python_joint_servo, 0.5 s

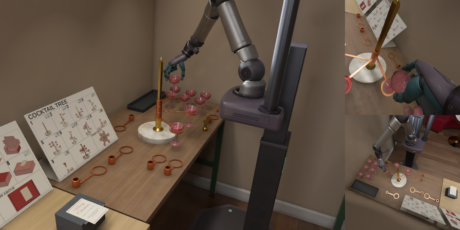R joints 13 34 -27 104 67 55 -115, 497 -162 282, -1 2 -100, 83 56 0, 69, tips 15 8 125, 23 95 127, 6 88 125, -10 43 56, -22 42 51. Torso joints 779. Base. Camera -151 1326 775, 37 -84 -41, -90 -42 6
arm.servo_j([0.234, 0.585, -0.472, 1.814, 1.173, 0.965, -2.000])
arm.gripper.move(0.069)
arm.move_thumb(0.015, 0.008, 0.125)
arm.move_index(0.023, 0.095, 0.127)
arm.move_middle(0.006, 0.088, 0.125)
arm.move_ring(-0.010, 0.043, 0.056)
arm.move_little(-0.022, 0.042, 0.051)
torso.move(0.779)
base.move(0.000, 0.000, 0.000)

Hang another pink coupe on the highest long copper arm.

arm.servo_j([0.246, 0.617, -0.459, 1.815, 1.196, 0.954, -2.029])
arm.gripper.move(0.054)
arm.move_thumb(0.015, 0.017, 0.125)
arm.move_index(0.023, 0.096, 0.127)
arm.move_middle(0.006, 0.079, 0.124)
